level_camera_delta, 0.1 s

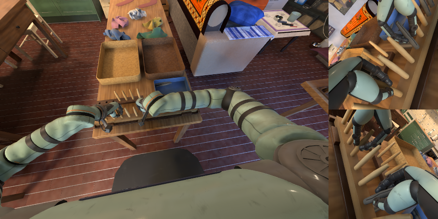R -95 508 257, 0 100 0, -68 0 73, 5, tips 13 31 104, 20 50 105, 5 48 105. L -215 507 235, 2 100 3, -34 4 -94, 2, tips 13 -32 104, 20 -45 105, 4 -48 106. Base. Camera 595, 2 89 46, 100 -2 0

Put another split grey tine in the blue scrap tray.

R499503500500500500495t501512496i499494498m500494497 L500505501500500500498t502482492i499508496m500511495
